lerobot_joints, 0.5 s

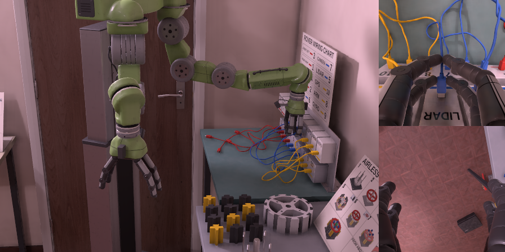R joints 63 5 87 24 111 158 44, 296 -618 297, 0 0 -100, 100 7 0, 126, tips 18 -74 147, 18 74 147, -18 74 147, -18 -74 147. L joints 9 16 55 30 47 -131 -26, 587 275 159, -5 -1 -100, -43 90 1, 0, tips 19 8 146, 18 -7 147, -18 -14 147, -18 14 147. Torso joints 824. Base. Camera 847 -1629 918, -33 87 -37, 93 36 1
{"right_j1.pos": 63.0, "right_j2.pos": 5.3, "right_j3.pos": 87.3, "right_j4.pos": 23.7, "right_j5.pos": 111.1, "right_j6.pos": 158.2, "right_j7.pos": 44.1, "right_grip.pos": 100, "right_thumb_x.pos": 18.4, "right_thumb_y.pos": -73.8, "right_thumb_z.pos": 146.7, "right_index_x.pos": 18.4, "right_index_y.pos": 73.7, "right_index_z.pos": 146.7, "right_middle_x.pos": -18.4, "right_middle_y.pos": 73.7, "right_middle_z.pos": 146.7, "right_ring_x.pos": -18.4, "right_ring_y.pos": -73.7, "right_ring_z.pos": 146.7, "left_j1.pos": 8.9, "left_j2.pos": 16.0, "left_j3.pos": 55.1, "left_j4.pos": 29.8, "left_j5.pos": 47.5, "left_j6.pos": -130.5, "left_j7.pos": -25.9, "left_grip.pos": 0, "left_thumb_x.pos": 18.6, "left_thumb_y.pos": 7.6, "left_thumb_z.pos": 146.4, "left_index_x.pos": 18.4, "left_index_y.pos": -7.1, "left_index_z.pos": 146.9, "left_middle_x.pos": -18.4, "left_middle_y.pos": -13.6, "left_middle_z.pos": 147.3, "left_ring_x.pos": -18.4, "left_ring_y.pos": 13.7, "left_ring_z.pos": 147.3, "t1.pos": 823.5, "forward.pos": 0.0, "left.pos": 0.0, "turn_left.pos": 0.0}

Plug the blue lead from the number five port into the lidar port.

{"right_j1.pos": 62.9, "right_j2.pos": 5.3, "right_j3.pos": 87.3, "right_j4.pos": 23.7, "right_j5.pos": 111.1, "right_j6.pos": 158.2, "right_j7.pos": 44.1, "right_grip.pos": 100, "right_thumb_x.pos": 18.4, "right_thumb_y.pos": -73.8, "right_thumb_z.pos": 146.7, "right_index_x.pos": 18.4, "right_index_y.pos": 73.6, "right_index_z.pos": 146.7, "right_middle_x.pos": -18.4, "right_middle_y.pos": 73.6, "right_middle_z.pos": 146.7, "right_ring_x.pos": -18.4, "right_ring_y.pos": -73.6, "right_ring_z.pos": 146.7, "left_j1.pos": 9.0, "left_j2.pos": 17.4, "left_j3.pos": 53.9, "left_j4.pos": 29.7, "left_j5.pos": 46.6, "left_j6.pos": -129.6, "left_j7.pos": -26.7, "left_grip.pos": 0, "left_thumb_x.pos": 18.6, "left_thumb_y.pos": -20.5, "left_thumb_z.pos": 127.0, "left_index_x.pos": 18.4, "left_index_y.pos": 33.8, "left_index_z.pos": 116.1, "left_middle_x.pos": -18.4, "left_middle_y.pos": 29.5, "left_middle_z.pos": 116.8, "left_ring_x.pos": -18.4, "left_ring_y.pos": -29.5, "left_ring_z.pos": 116.9, "t1.pos": 823.5, "forward.pos": 0.0, "left.pos": 0.0, "turn_left.pos": 0.0}
